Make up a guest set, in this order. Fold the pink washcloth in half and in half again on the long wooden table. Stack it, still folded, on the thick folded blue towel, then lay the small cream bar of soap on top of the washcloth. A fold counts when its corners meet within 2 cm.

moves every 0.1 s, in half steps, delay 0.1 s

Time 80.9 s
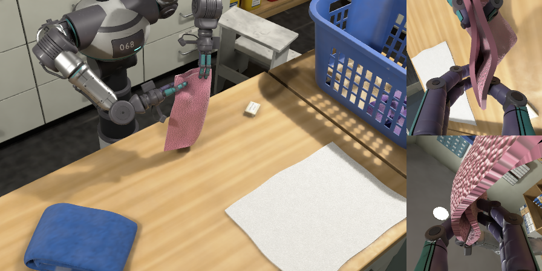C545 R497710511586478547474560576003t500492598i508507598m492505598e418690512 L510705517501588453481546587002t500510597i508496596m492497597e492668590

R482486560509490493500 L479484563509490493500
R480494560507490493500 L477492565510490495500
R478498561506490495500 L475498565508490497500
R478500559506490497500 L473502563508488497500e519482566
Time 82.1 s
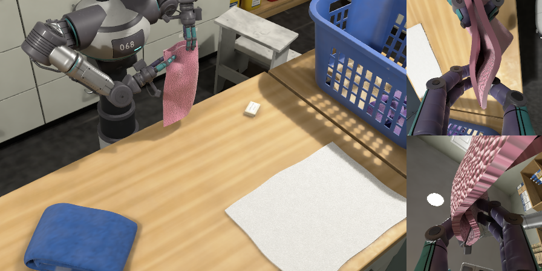C545 R490708532578469555468556577004t500492598i508507598m492505598e413687513 L502703539511592462472540587002t500510597i508496596m492497597e493661611

hold
hold
hold
hold
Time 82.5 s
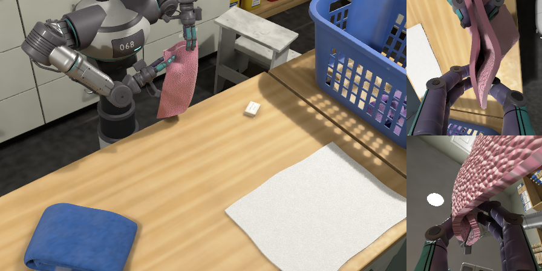C545 R490708532578469555468556577004t500492598i508507598m492505598e413687513 L502703539511592462472540587002t500510597i508496596m492497597e493661611

hold
hold
hold
hold
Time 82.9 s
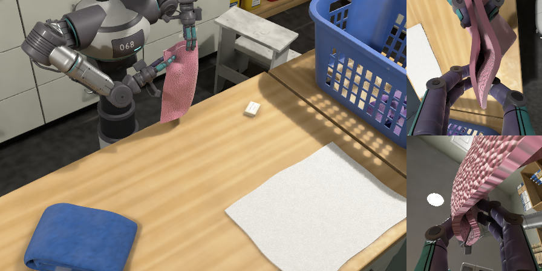C545 R490708532578469555468556577004t500492598i508507598m492505598e413687513 L502703539511592462472540587002t500510597i508496596m492497597e493661611

hold
hold
hold
hold
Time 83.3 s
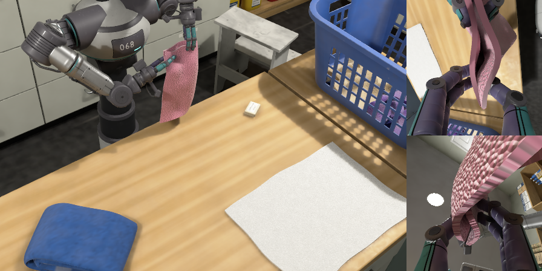C545 R490708532578469555468556577004t500492598i508507598m492505598e413687513 L502703539511592462472540587002t500510597i508496596m492497597e493661611

hold
hold
hold
hold
